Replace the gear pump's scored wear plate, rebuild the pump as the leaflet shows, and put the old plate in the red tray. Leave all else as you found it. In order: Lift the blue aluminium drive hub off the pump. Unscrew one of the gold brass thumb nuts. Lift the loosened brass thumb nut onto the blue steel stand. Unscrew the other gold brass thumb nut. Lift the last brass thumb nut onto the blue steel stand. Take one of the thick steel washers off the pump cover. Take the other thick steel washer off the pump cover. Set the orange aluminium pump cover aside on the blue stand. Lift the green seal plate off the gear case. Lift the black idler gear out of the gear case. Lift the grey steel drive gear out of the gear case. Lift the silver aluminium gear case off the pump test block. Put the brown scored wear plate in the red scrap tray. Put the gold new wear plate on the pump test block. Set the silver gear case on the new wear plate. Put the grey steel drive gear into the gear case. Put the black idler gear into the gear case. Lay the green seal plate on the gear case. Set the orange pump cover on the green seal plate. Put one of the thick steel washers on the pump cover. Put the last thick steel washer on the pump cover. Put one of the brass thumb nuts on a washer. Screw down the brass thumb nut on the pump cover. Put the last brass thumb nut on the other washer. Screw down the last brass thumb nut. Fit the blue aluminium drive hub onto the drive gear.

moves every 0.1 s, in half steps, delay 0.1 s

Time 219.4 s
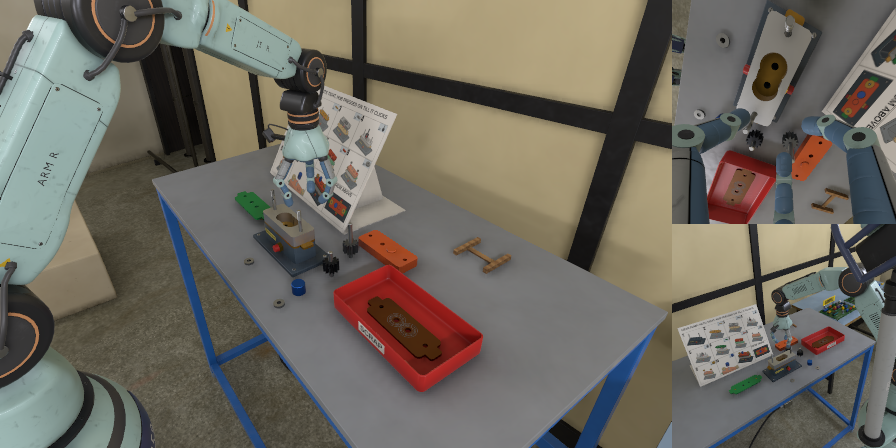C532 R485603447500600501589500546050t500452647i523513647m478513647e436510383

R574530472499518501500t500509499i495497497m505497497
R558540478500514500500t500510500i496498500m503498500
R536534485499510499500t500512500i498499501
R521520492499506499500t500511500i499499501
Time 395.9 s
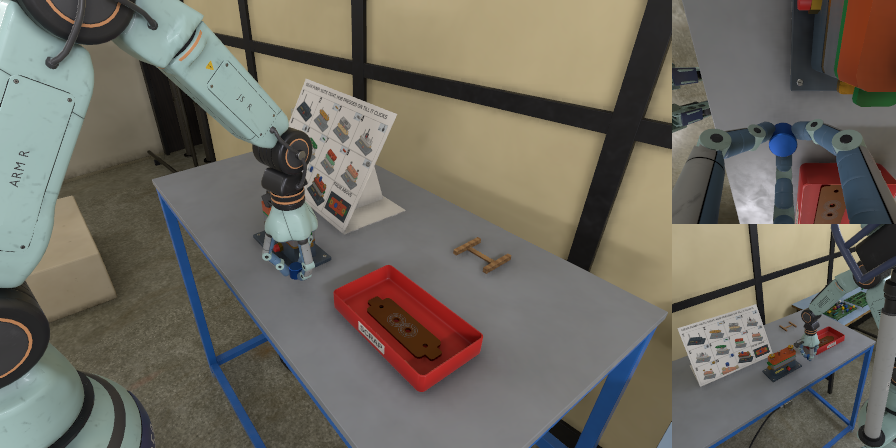C532 R474624416500600500600500507021t500481645i516508645m484509645e430500370

R492412534
R488420550
R486436567
R482458582
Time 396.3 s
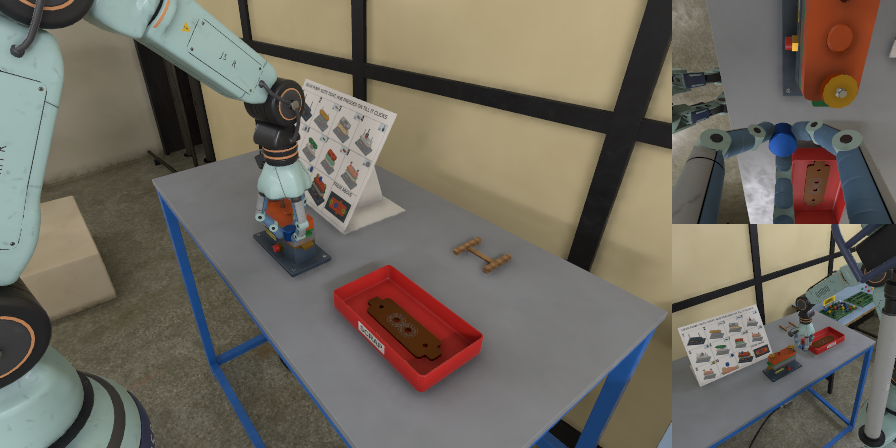C532 R472607425500600500600500507021t500481645i516508645m483509645e425498369

R481476592
R479486594501500501500
R481490590
R483500570
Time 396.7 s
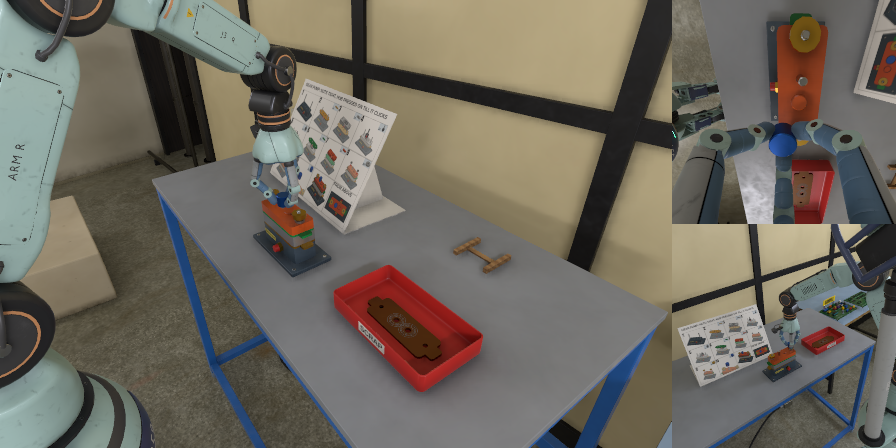C532 R468602443500600500600500507021t500481645i516508645m483509645e425501377

R488508550
R493516527
R499520510
R500514500
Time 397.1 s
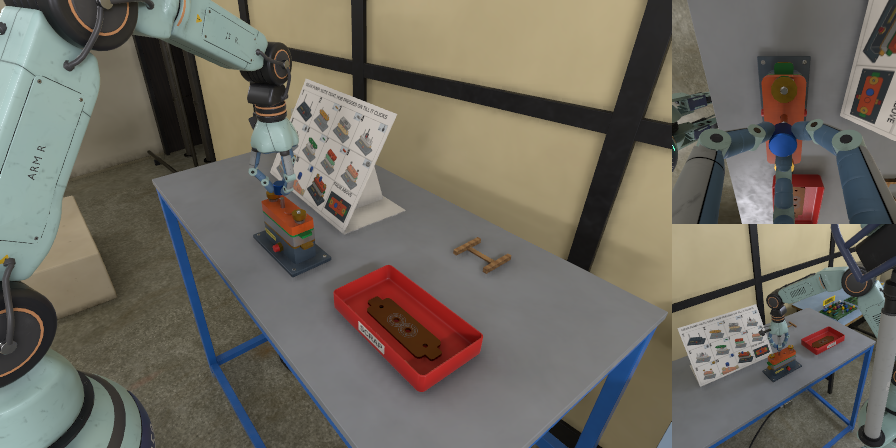C532 R465604454499600500600501507021t500481645i516508645m484509645e427506385

hold
R500500500
hold
hold
hold
